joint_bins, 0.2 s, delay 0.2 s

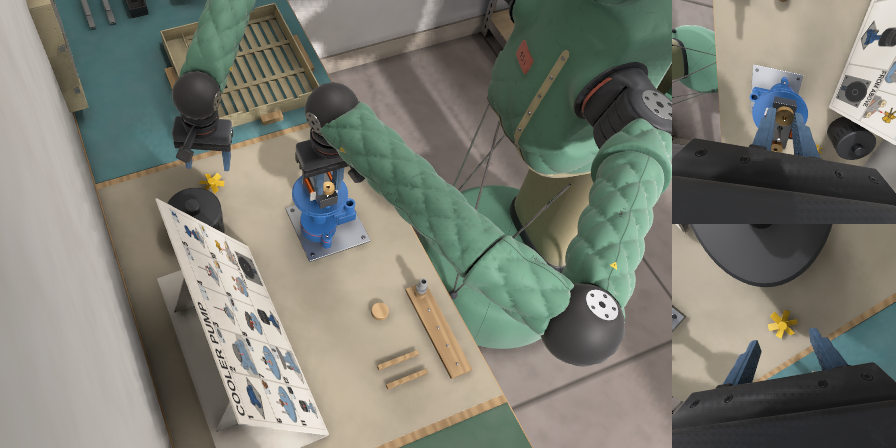R joints 114 22 -121 86 -66 71 -14, 871 -55 75, 0 0 -100, 92 -38 0, 68. L joints 108 46 -92 113 105 -95 159, 687 160 205, 0 0 -100, 100 2 0, 24. Torso joints 556. Base. Camera 987 878 1306, -22 -49 -85, -94 34 5

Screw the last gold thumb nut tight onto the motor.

128 128 128 128 128 128 128 158 127 128 128 128 127 128 99 29 128 128 128 128
